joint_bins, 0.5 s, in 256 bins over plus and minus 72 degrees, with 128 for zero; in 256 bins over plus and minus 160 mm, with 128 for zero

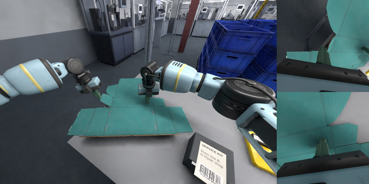R joints 120 11 -93 65 -91 86 -127, 614 -54 15, 1 0 -100, 2 -100 0, 0. L joints 123 42 -92 80 105 -77 38, 605 225 52, 1 -30 -95, 3 -95 30, 0. Torso joints 325. Base. Head 0 41. Camera 222 1 433, 75 0 -66, 0 -100 0

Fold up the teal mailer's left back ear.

128 128 128 128 128 128 128 0 127 123 130 129 134 135 131 0 128 128 128 128 128 128
